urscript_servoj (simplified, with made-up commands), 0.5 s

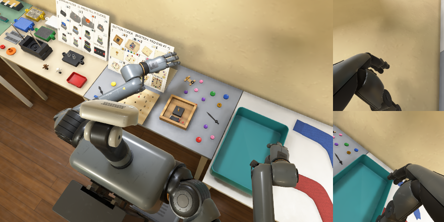R joints -67 68 48 143 65 -48 25, 361 -427 323, 0 1 -100, 100 0 0, 96, tips 17 -13 122, 29 106 123, 6 107 125, -18 107 121. L joints 4 42 -24 119 22 -25 -11, 608 164 298, 72 -6 -70, -45 72 -53, 96, tips 17 13 122, 29 -106 123, 6 -107 125, -18 -107 121. Torso joints 765. Base. Camera -41 -221 1283, 38 24 -89, 48 -88 -4
right: servoj([-1.1647, 1.1911, 0.8446, 2.5042, 1.1306, -0.8400, 0.4430])
right: rq_move(0)
right: set_thumb([0.017, -0.013, 0.122])
right: set_index([0.029, 0.106, 0.123])
right: set_middle([0.006, 0.107, 0.125])
right: set_ring([-0.018, 0.107, 0.121])
left: servoj([0.0739, 0.7342, -0.4143, 2.0769, 0.3837, -0.4447, -0.1949])
left: rq_move(0)
left: set_thumb([0.017, 0.013, 0.122])
left: set_index([0.029, -0.106, 0.123])
left: set_middle([0.006, -0.107, 0.125])
left: set_ring([-0.018, -0.107, 0.121])
set_torso([0.765])
set_base([0.000, 0.000, 0.0000])

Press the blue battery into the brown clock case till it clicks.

right: servoj([-1.1650, 1.1908, 0.8441, 2.5046, 1.1290, -0.8399, 0.4435])
left: servoj([-0.0336, 0.7501, -0.2864, 2.0677, 0.5553, -0.8986, 0.1230])
set_base([0.000, 0.000, -0.0001])
